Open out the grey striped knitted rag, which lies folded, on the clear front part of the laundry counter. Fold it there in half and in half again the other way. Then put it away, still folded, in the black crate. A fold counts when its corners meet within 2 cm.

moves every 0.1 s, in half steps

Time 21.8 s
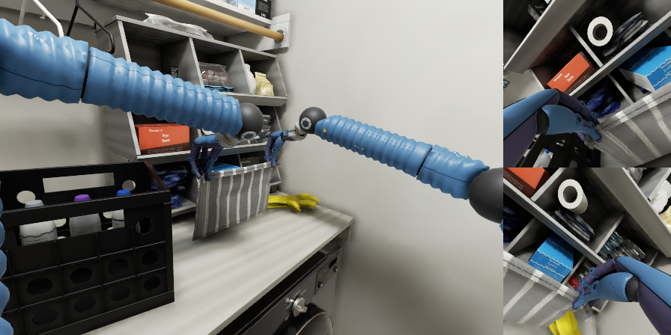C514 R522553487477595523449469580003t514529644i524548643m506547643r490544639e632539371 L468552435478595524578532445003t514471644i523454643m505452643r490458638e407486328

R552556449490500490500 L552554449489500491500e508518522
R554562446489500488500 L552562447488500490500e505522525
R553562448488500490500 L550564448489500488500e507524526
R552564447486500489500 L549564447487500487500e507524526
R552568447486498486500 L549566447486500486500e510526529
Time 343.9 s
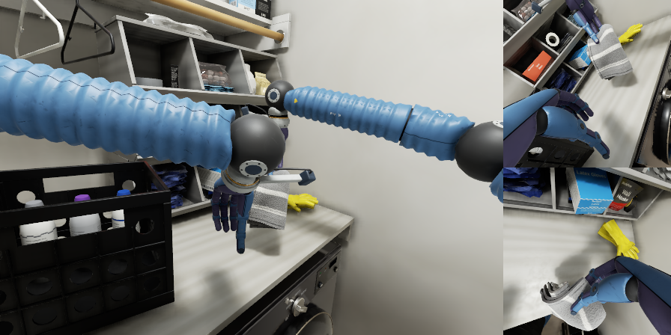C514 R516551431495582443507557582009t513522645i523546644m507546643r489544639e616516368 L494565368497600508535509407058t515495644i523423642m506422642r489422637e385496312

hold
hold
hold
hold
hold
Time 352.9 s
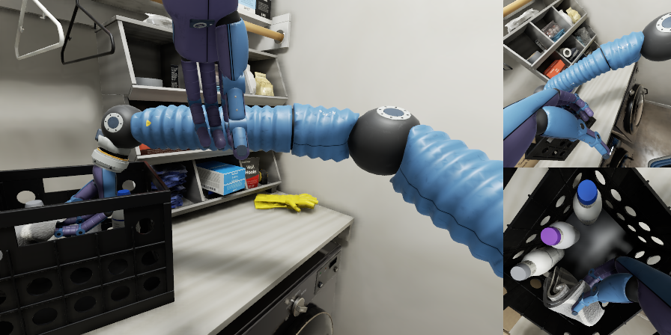C514 R404561366421545458540589521008t511523644i524544643m509547643r489544639e558512358 L494510320516599499526495404058t515495644i523423642m506422642r489422637e376490283

R502500494503500500500
hold
hold
hold
hold
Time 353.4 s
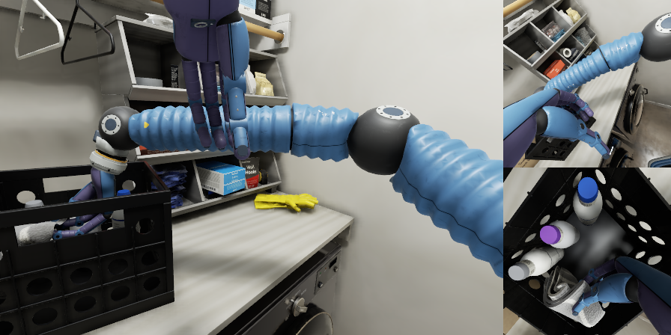C514 R404561365422546458540589522008t510523644i524544643m501546644r489543638e558512358 L495510320516599499526495403058t515495644i523423642m506422642r489422637e376489283

hold
hold
hold
hold
hold
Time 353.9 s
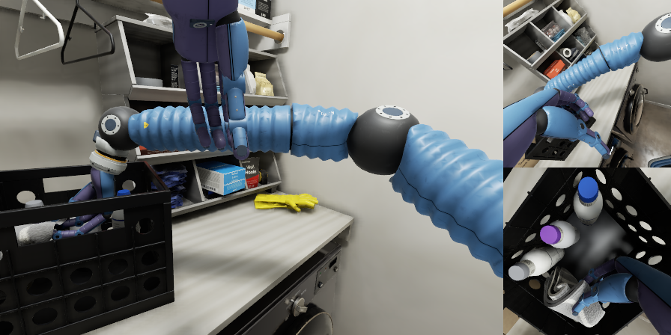C514 R404561365422546458540589522008t510523644i524544643m501546644r489543638e558512358 L494510320516599499526495404058t515495644i523423642m506422642r489422637e376489283

hold
hold
hold
hold
hold
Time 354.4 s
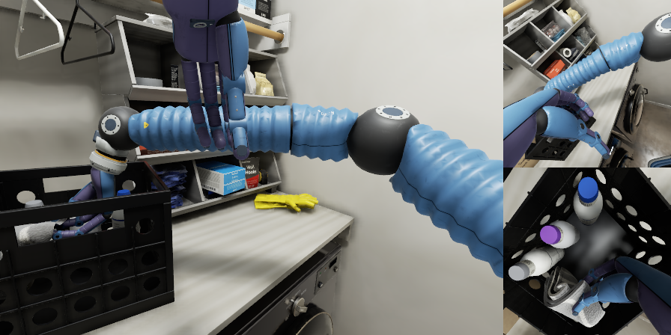C514 R404561365422546458540589522008t510523644i524544643m501546644r489543638e558512358 L494510320516599499526495404058t515495644i523423642m506422642r489422637e376490283

hold
hold
hold
R506504499500500497500e484516500
R512512502502500494500e485520503
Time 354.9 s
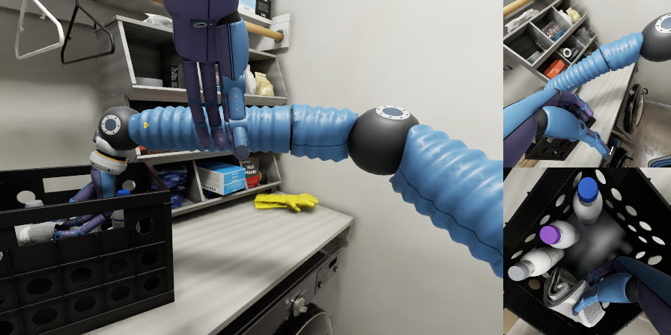C514 R404562366422546458541589522008t510523644i524545643m501546644r489543638e557512358 L495510320516599499526495404058t515495644i523423642m506422642r489422637e376490283

R516518503506502489500e485522503
R517520504507504488500e482516500
R517524504507502488500e483522502
R517522504507502485500e480528502
R519522505507504485500
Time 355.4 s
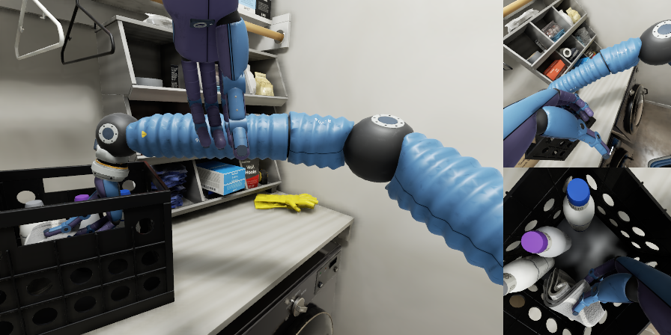C514 R408569368427557462551582526008t510523644i524545644m501546644r489543638e557516359 L495510320516599499526495403058t515495644i523423642m506422642r489422637e376489283

R519522505507504485500
R521520507507504485500e483512496
R522520505507504485500e483528502
R523520506506504487500e486522501
R522518508506504487500e481508495
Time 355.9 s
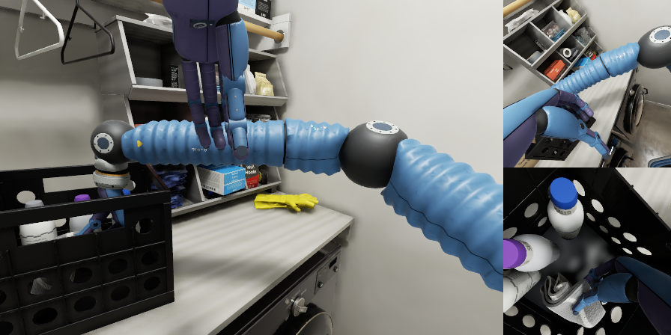C514 R413576370434568469562573529008t510523644i524545644m501546644r489543638e555519359 L494510320516599499526495403058t515495644i523423642m506422642r489422637e376490283

R524516509506504484500e480514496
R523518506506504484500e482526500
R522518505506504487500e482522500
R519514505506504487500e479510493
R516510506503504490500e481510495
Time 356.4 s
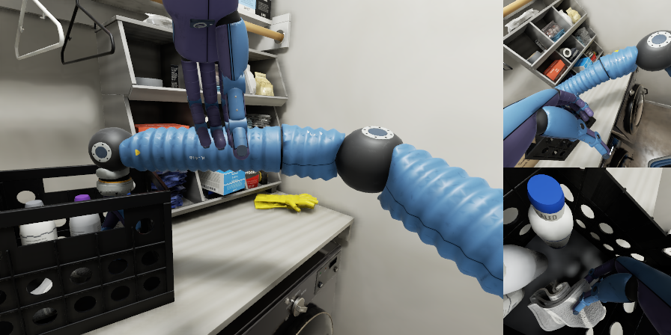C514 R419582373443578474572563529007t510524644i524545644m501547645r489543638e554521359 L494510320516599499526495404058t515495644i523423642m506422642r489422637e376489283

R512504502502502494500e486516499
R508500499e489518501
R504498498501500498500 L504498498
hold
hold
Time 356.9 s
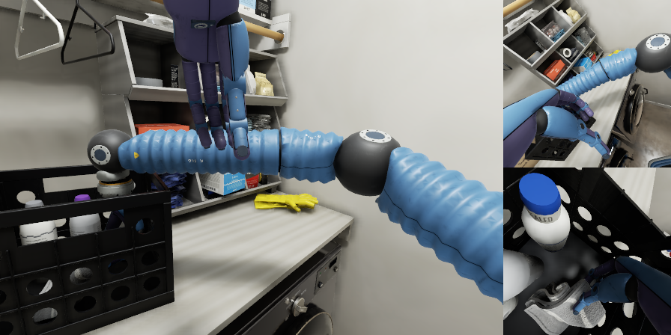C514 R420583374445580476574560529007t510524644i524545644m501547645r489543638e554522360 L495510320516599499526495404058t515495644i523423642m506422642r489422637e376489283

hold
hold
R499490494499500504500
R494482492498498509500
R489474488496498515500
R483470486493496518500
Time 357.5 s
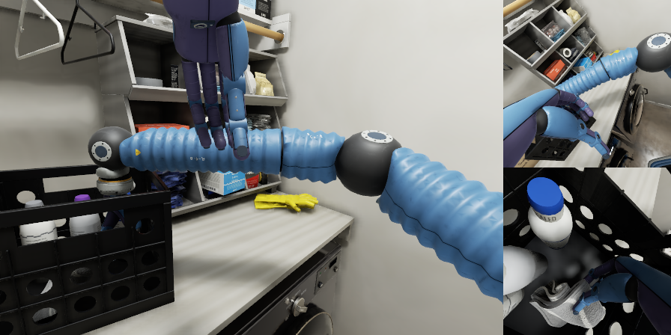C514 R418580373441576474570565529007t510524644i524545644m501547645r489543638e555523361 L495510320516599499526495403058t515495644i523423642m506422642r489422637e376489283

R481468485493496518500
R480468486493496521500
R479470485493496521500
R479474485491496521500
R478478482491496521500
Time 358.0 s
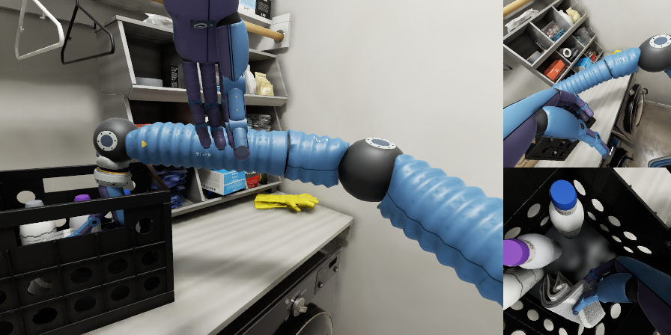C514 R411573369430563467557577527007t510524644i524545644m501546644r489543638e557527363 L495510320516599499526495403058t515495644i523423642m506422642r489422637e376490283

R478480482491496521500
R477482481491494521500e492514501
R476484483491494521500e488506498
R479484485492496516500e487508497
R484488484493498515500
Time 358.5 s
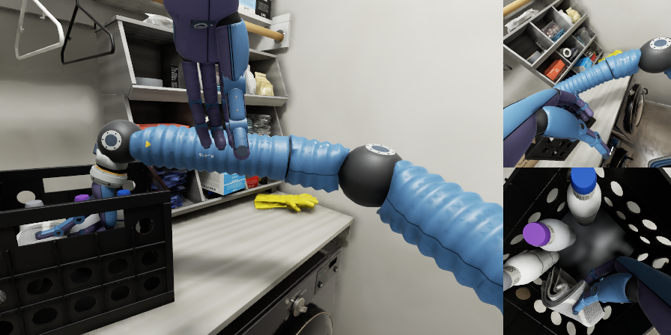C514 R405569365423549460543587523007t510524644i524545644m501546644r489543638e558529364 L495510320516599499526495403058t515495644i523423642m506422642r489422637e376490283

R489492488494498511500
R495494493496498507500
hold
R503494497
R503494497499500502500
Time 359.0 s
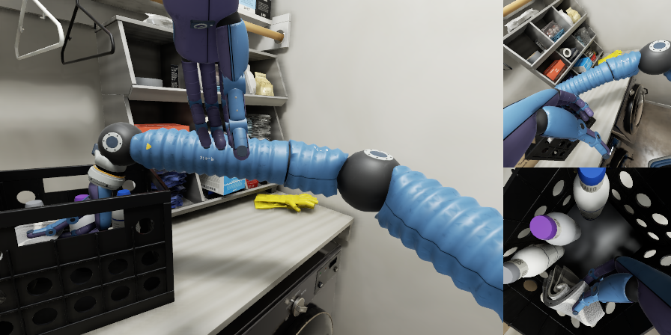C514 R402567363420543457538590520007t511524644i524545644m501546644r489543638e558532364 L495510321516599499526495404058t515495644i523423642m506422642r489422637e376490283

hold
hold
hold
hold
hold
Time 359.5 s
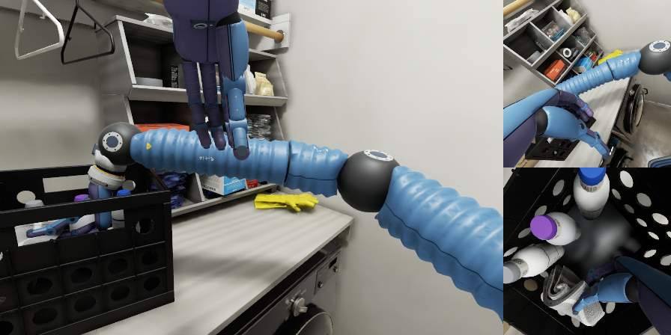C514 R402567363420542457537591520007t511524644i524545644m501546644r489543638e558532364 L494510320516599499526495403058t515495644i523423642m506422642r489422637e376490283

hold
hold
hold
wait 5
R505506497501500498500
R507518498503500497500
